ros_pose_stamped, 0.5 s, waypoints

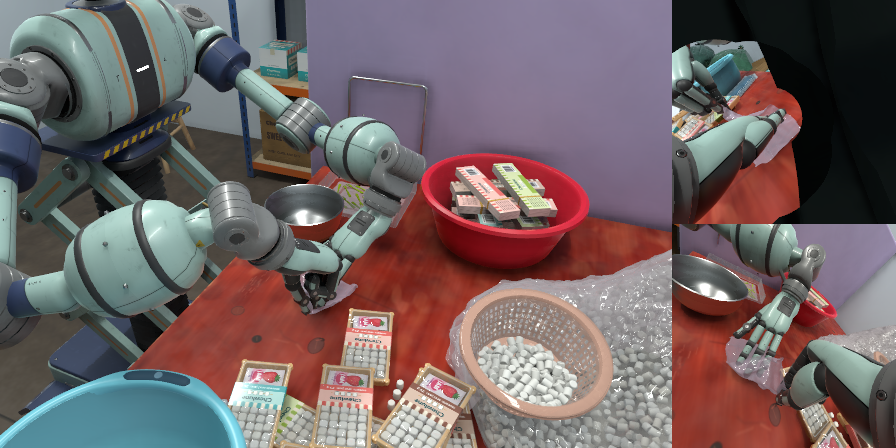R 563 -234 64, 0 -1 -100, 57 82 -1, 0, tips 13 41 125, 16 52 126, 6 45 63, -10 43 56. L 563 -76 -3, -2 8 -100, 40 91 6, 28, tips 55 -104 75, 26 -141 100, 4 -154 102, -18 -145 97. Camera 816 -736 575, -32 77 -55, 92 39 0
right_pose: {position: {x: 0.5625, y: -0.2337, z: 0.0635}, orientation: {x: 0.301, y: 0.954, z: -0.004, w: 0.001}}
right_gripper: {position: 0.0000}
right_thumb: {thumb_x: 0.0131, thumb_y: 0.0407, thumb_z: 0.1250}
right_index: {index_x: 0.0165, index_y: 0.0521, index_z: 0.1257}
right_middle: {middle_x: 0.0064, middle_y: 0.0451, middle_z: 0.0626}
right_ring: {ring_x: -0.0100, ring_y: 0.0429, ring_z: 0.0556}
left_pose: {position: {x: 0.5627, y: -0.0764, z: -0.0032}, orientation: {x: -0.204, y: -0.978, z: -0.036, w: 0.020}}
left_gripper: {position: 0.0283}
left_thumb: {thumb_x: 0.0552, thumb_y: -0.1040, thumb_z: 0.0746}
left_index: {index_x: 0.0264, index_y: -0.1409, index_z: 0.1003}
left_middle: {middle_x: 0.0042, middle_y: -0.1536, middle_z: 0.1017}
left_ring: {ring_x: -0.0176, ring_y: -0.1447, ring_z: 0.0971}

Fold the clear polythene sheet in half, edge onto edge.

right_pose: {position: {x: 0.5674, y: -0.2144, z: 0.0555}, orientation: {x: 0.301, y: 0.954, z: -0.004, w: 0.001}}
right_thumb: {thumb_x: 0.0154, thumb_y: 0.0538, thumb_z: 0.1207}
right_index: {index_x: 0.0183, index_y: 0.0405, index_z: 0.1215}
right_middle: {middle_x: 0.0064, middle_y: 0.0449, middle_z: 0.0628}
right_ring: {ring_x: -0.0100, ring_y: 0.0427, ring_z: 0.0557}
left_pose: {position: {x: 0.5626, y: -0.0761, z: -0.0072}, orientation: {x: -0.206, y: -0.977, z: -0.049, w: 0.013}}
left_gripper: {position: 0.0242}
left_thumb: {thumb_x: 0.0558, thumb_y: -0.1034, thumb_z: 0.0746}
left_index: {index_x: 0.0266, index_y: -0.1429, index_z: 0.0975}
left_middle: {middle_x: 0.0044, middle_y: -0.1471, middle_z: 0.1085}
left_ring: {ring_x: -0.0175, ring_y: -0.1441, ring_z: 0.0978}
